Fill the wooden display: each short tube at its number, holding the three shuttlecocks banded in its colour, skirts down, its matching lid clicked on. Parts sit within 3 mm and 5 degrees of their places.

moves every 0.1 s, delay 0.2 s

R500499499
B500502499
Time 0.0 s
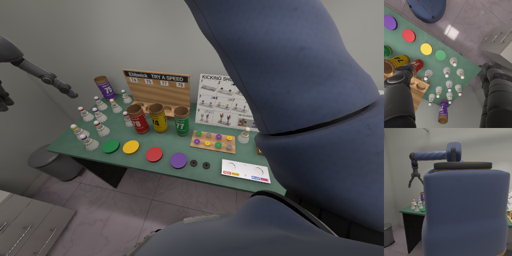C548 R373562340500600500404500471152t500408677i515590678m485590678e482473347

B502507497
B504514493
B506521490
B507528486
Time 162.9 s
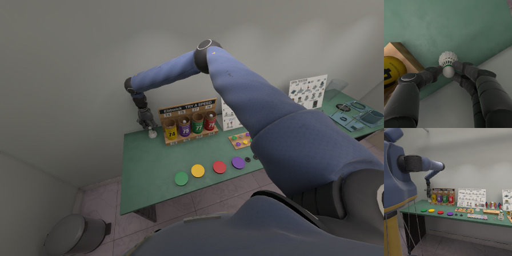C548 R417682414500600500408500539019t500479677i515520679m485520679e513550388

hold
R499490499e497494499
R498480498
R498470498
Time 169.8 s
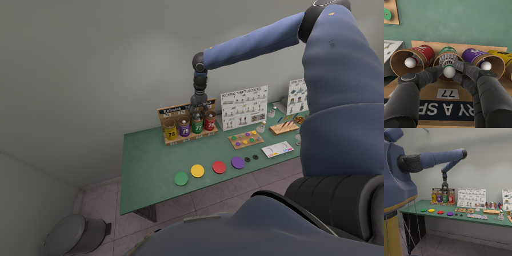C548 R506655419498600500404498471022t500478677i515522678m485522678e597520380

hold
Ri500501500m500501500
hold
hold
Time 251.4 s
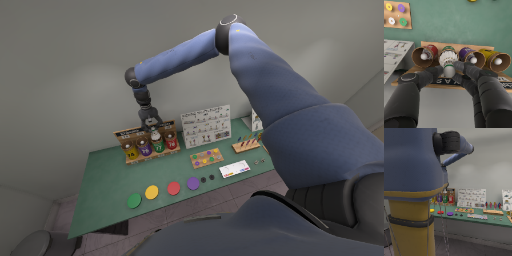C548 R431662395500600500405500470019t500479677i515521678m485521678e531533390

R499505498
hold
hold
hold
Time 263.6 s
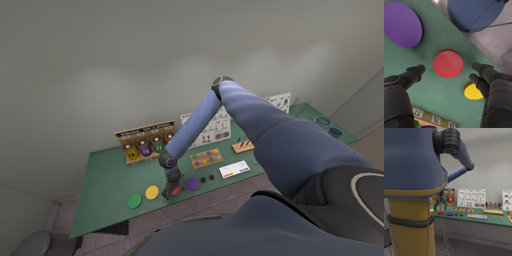C548 R465723320489599509439500421105t500436677i515563678m485563678e534586389

R498506500t500506500i500499500m500499500
R498509500t500502500i500498500m500498500e510513500
R498509501t500502500i500500499e515518499
R499508501t500504500i500497500m500497500e517520498
R499506500t500508500i500495500m500495500e516517497
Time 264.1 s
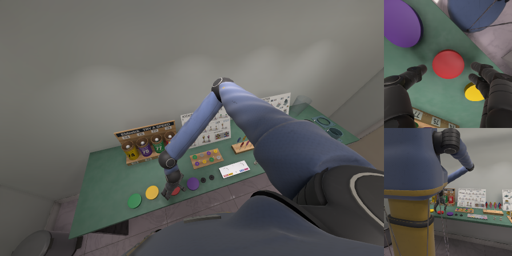C548 R464725321489599509439500421100t500440677i515562678m485562678e536589388

R499506499m500495500e512512497
R499505499t500495500i500501500m500501500e507506499
Rt500493500i500502500m500502500e504502500
hold
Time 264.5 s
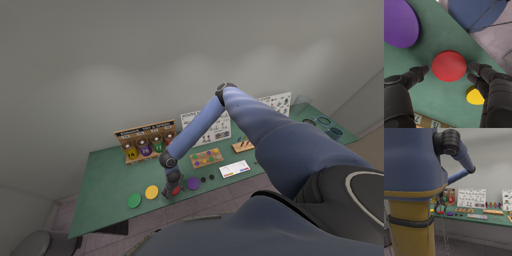C548 R464728321489599509439500421090t500445677i515558678m485558678e539594387

hold
hold
hold
hold
R499500499
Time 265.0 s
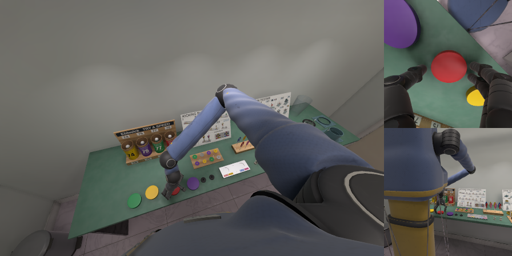C548 R464728321489599509439500421098t500439677i515560678m485559678e540594387

R499501499
R499501498
R499501498
hold
R500500499
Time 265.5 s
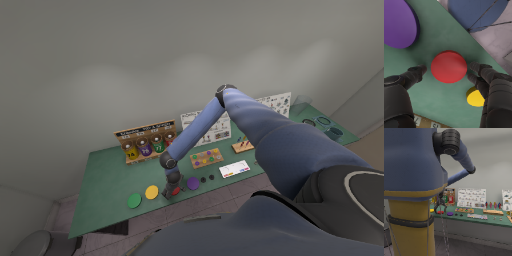C548 R464729321489599509439500421098t500439677i515560678m485559678e539595387

R500500499
R500501499
hold
R499499499
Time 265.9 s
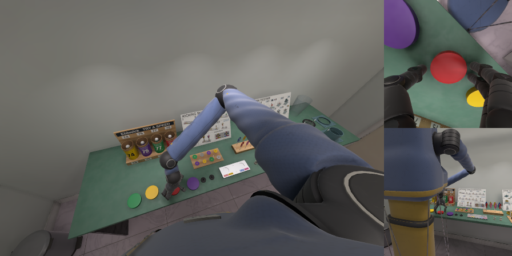C548 R464729321489599509439500421098t500439677i515560678m485559678e540595387

hold
hold
R500499499
hold
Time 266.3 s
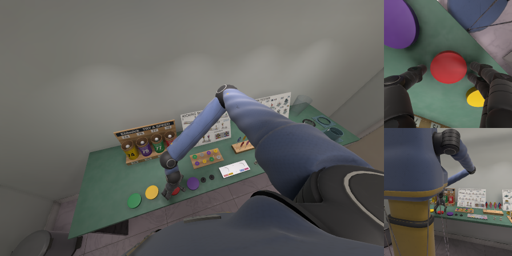C548 R464729321489599508439500421098t500439677i515560678m485559678e540595387

hold
Rt500502500
R500499498t500505500i500497500m500498500
Rt500510500i500494500m500494500
Rt500514500i500490500m500490500
Rt500513499i500490500m500490500
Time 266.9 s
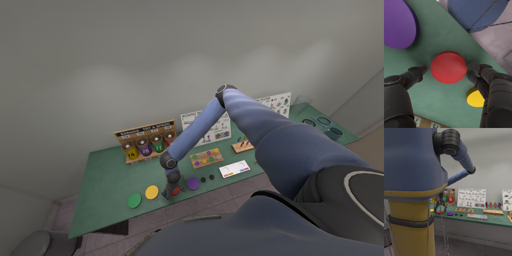C548 R464729321489599509439500421089t500446677i515557678m485556678e540595387

Rt500514498i500487499m500488499
Rt500513498i500487499m500487499
Rt500513498i500487499m500486499
Rt500514498i500487499
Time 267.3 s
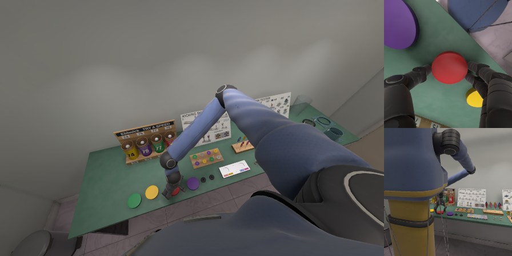C548 R464729321489599509439500421078t500451676i515552678m485552678e540595387

hold
Rm500488499
hold
R500498499
R500493499
R500488498
R499482498
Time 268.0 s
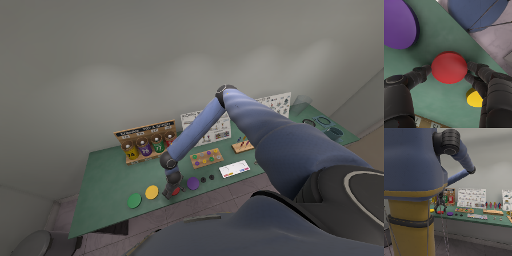C548 R464728321489599509439500421078t500451676i515552678m485551678e540595387

R499478499
R499472500
R499466501e500473507
R499458508e503463509
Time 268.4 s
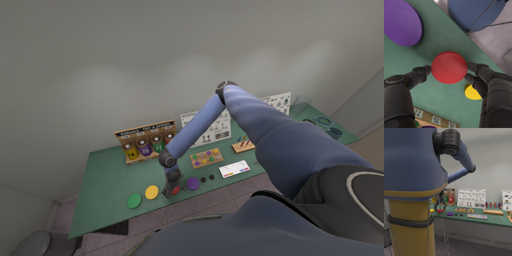C548 R464720321489599509439500421078t500451676i515552678m485551678e539589388

R499451515e509455510
R498452524e517454509
R496456531e523456508
R494461538e527460506
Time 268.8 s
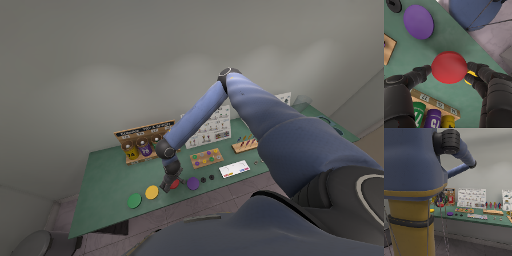C548 R464699329489599509439500421078t500451676i515552678m485551678e542572392

R493463541e528462504
R492464542e527464501
R492464541e525467500
R493468542e525472499
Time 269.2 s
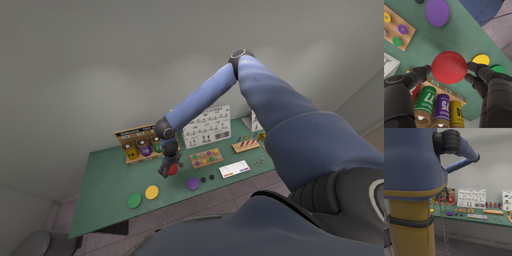C548 R462687344489599509439500421078t500451676i515552678m485551678e551558393

R493473545e524477498
R493476550
R494483550
R493487552
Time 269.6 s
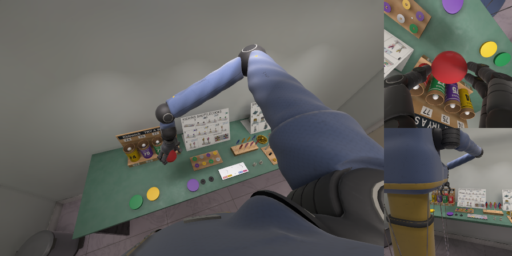C548 R459683366489599508439500421078t500451676i515552678m485551678e560555393

R493490553e512493497
R493496549e507497497
R493499544e503500498
R493498537e501501498
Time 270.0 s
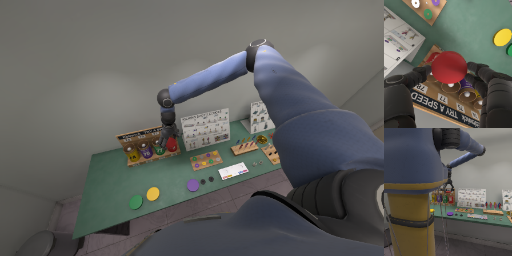C548 R457677385489599508439500421078t500451676i515552678m485551678e564548392

R495498529e500500499
R497500521
R497502516
R498506510
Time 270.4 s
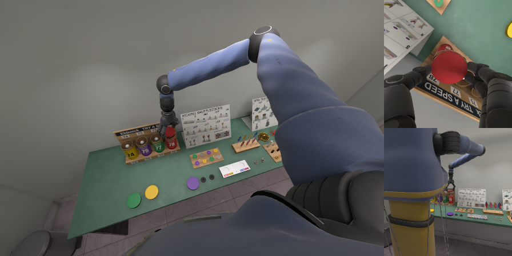C548 R455670399489599508439500421078t500451676i515552678m485551678e563540391

R498507506
R499507502
R499505499
R499502498
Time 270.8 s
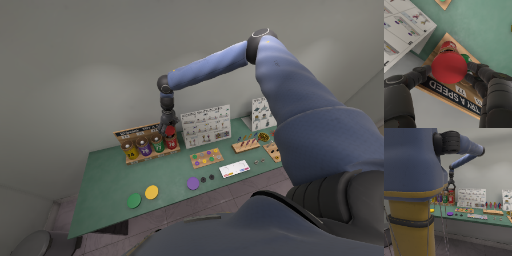C548 R455674402489599508439500421078t500451676i515552678m485551678e562543392

hold
hold
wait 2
R500501500
R500504500
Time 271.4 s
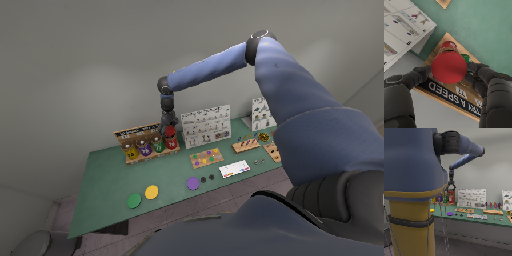C548 R455674402489599509439500421078t500451676i515552678m485551678e562544392

R500507499
R499509499
R499510499
R499509499
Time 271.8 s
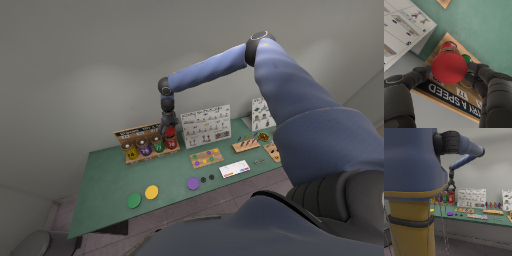C548 R455677403489599509439500421078t500451676i515552678m485551678e562546392

R499507499
R499505499
R500504499
R500503499
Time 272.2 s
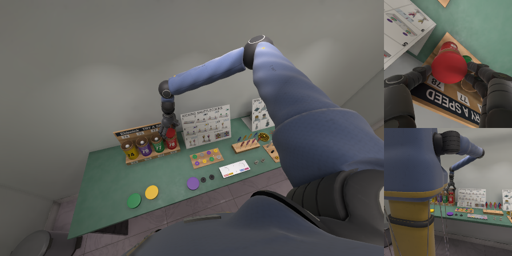C548 R455681403489599509439500421078t500451676i515552678m485551678e561548392

hold
hold
hold
hold
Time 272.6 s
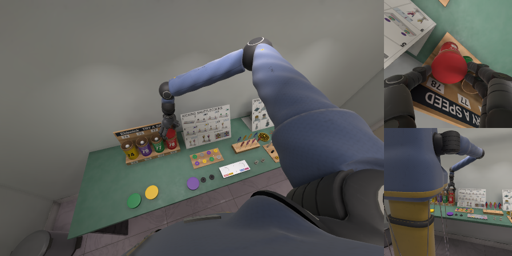C548 R455682403489599509439500421078t500451676i515552678m485551678e561549392

hold
R499499498e501499500
R499500497
R499501497
hold
R500500498
R500500498
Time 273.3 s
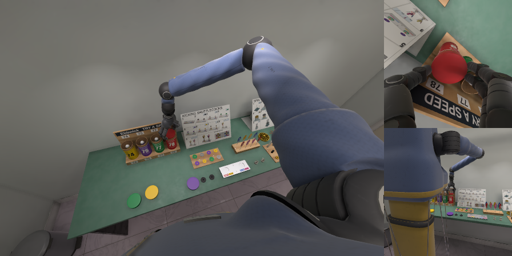C548 R455682403489599509439500421078t500451676i515552678m485551678e561549392

R500501498
R499501499
R499501499
R499501499
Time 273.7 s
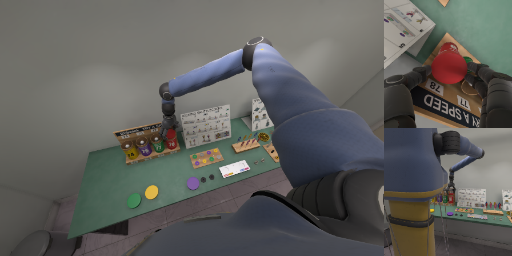C548 R455683403489599509439500421078t500451676i515552678m485551678e561549392

hold
R499499499
hold
hold
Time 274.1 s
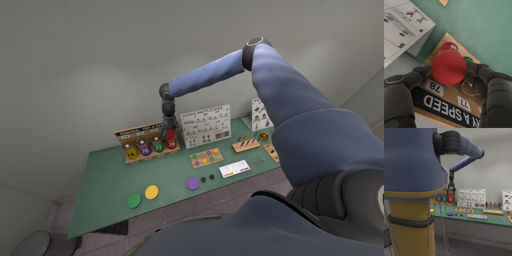C548 R455683403489599509439500421078t500451676i515552678m485551678e561549392

hold
hold
hold
hold
R499499499
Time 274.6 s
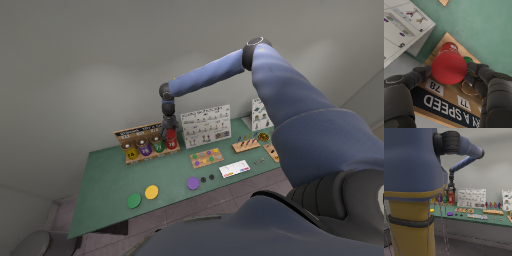C548 R455683403489599509439500421078t500451676i515552678m485551678e561549392

R499498499
hold
R500498500
hold
hold
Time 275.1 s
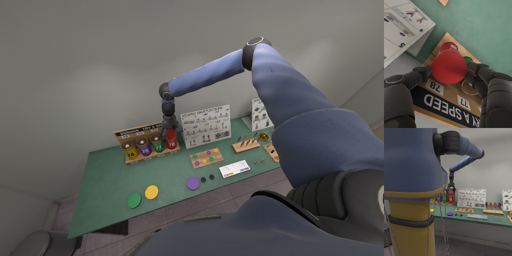C548 R455683403489599509439500421078t500451676i515552678m485551678e561549392

hold
R499499499
R498499500
hold
hold
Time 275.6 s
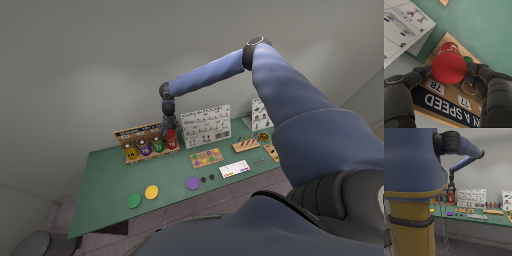C548 R455683403489599509439500421078t500451676i515552678m485551678e561549392

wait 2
R500500499
hold
R499501498
R499502498
hold
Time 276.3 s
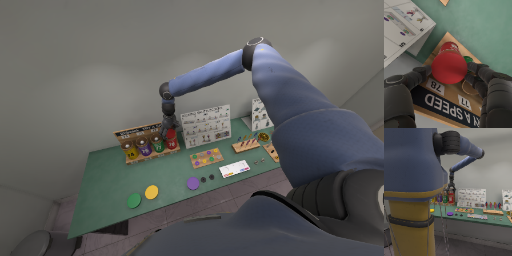C548 R455683403489599509439500421078t500451676i515552678m485551678e561549392

R499499499
hold
hold
hold
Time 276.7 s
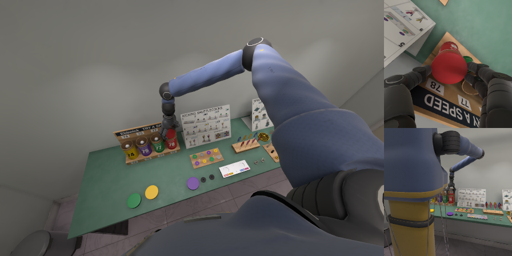C548 R454683403489599508439500421078t500451676i515551678m485551678e561549392

hold
hold
R500498499
R500497499
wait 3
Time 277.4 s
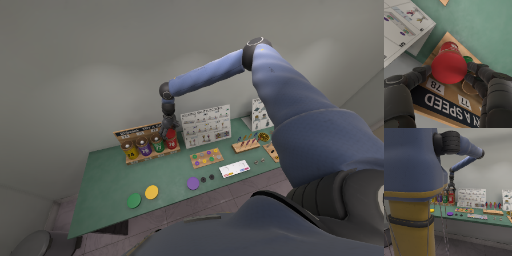C548 R455683403489599509439500421078t500451676i515551678m485551678e561549392

hold
R500499498
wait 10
R499498497
hold
R500498497
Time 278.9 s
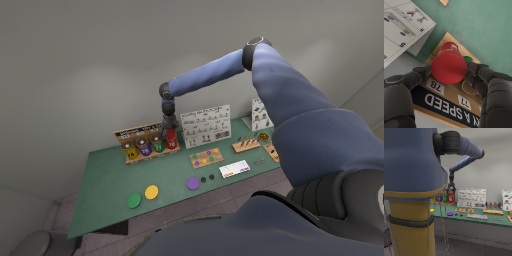C548 R455683403489599509439500421078t500451676i515551678m485551678e561549392

R500499498
hold
hold
hold
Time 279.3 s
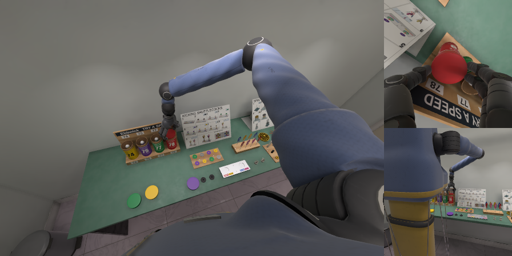C548 R455683403489599509439500421078t500451676i515551678m485551678e561549392

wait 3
R499500499
hold
R499501498
hold
R500501498
hold
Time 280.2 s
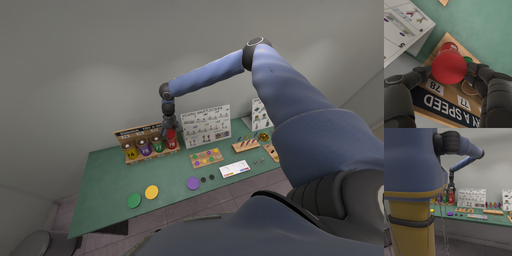C548 R455683403489599509439500421078t500451676i515551678m485551678e561550392

R499501499
R499501499
R499502499
R500502499
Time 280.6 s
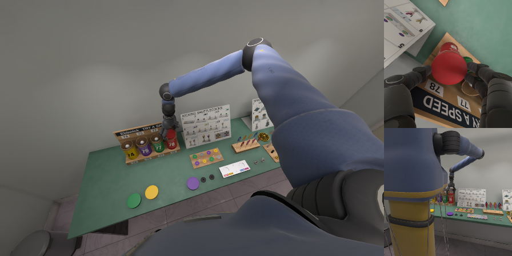C548 R455684403489599509439500421078t500451676i515551678m485551678e561550392

R500502499
R499502499
R499502499
R499499499500500500500
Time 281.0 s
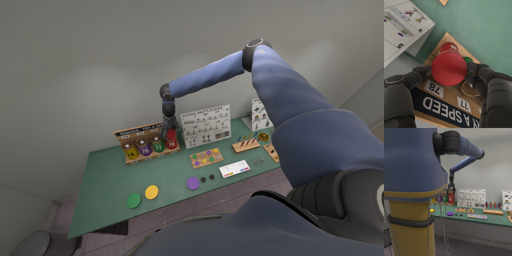C548 R455684403489599509439500421078t500451676i515551678m485551678e561551392

R499496499
hold
hold
hold
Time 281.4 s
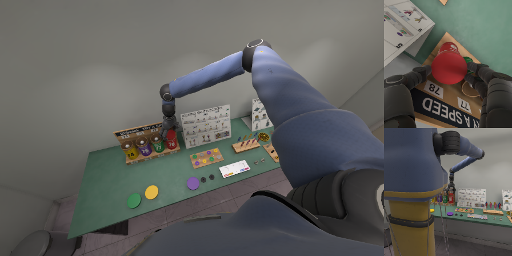C548 R455684403488599509439500421078t500451676i515551678m485551678e561551392

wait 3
R500500499
hold
R499501499
hold
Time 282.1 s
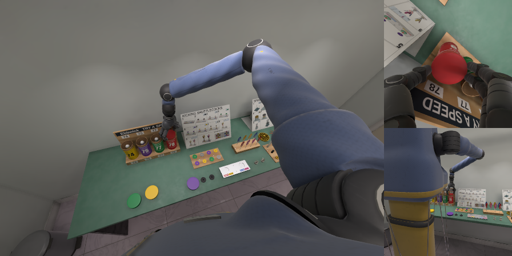C548 R455685403488599509439500421078t500451676i515551678m485551678e561551392

R499500498
R499500498
R499501498
hold
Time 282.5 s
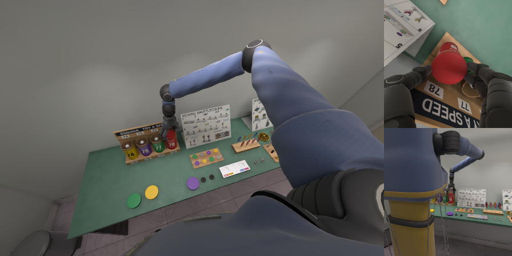C548 R455685403488599509439500421078t500451676i515551678m485551678e561551392

R500501498
R499501499
R499501499
R499502499
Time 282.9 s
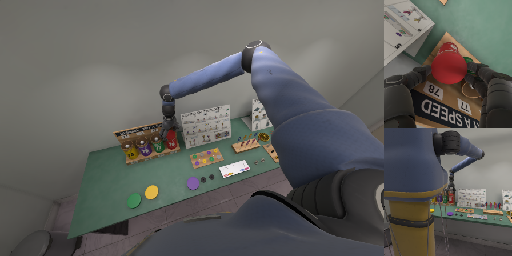C548 R455686403488599509439500421078t500451676i515551678m485551678e561552392

hold
hold
hold
R500499498
R500498498
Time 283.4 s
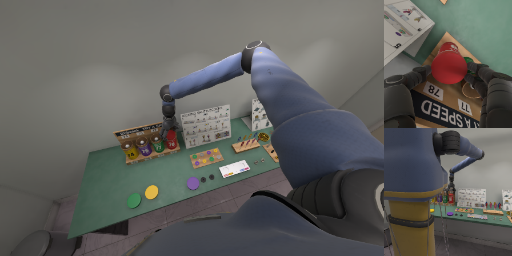C548 R454686403488599509439500421078t500451676i515551678m485551678e561552392

R499498498
R499497498
R499496498
hold
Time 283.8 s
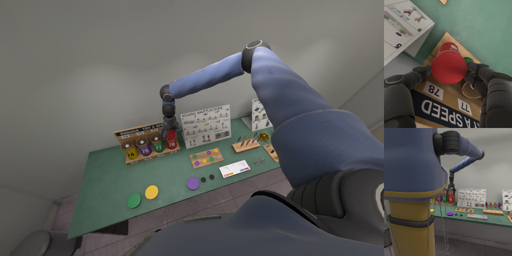C548 R455686403489599509439500421078t500451676i515551678m485551678e561552392

hold
R500498499
hold
hold
hold
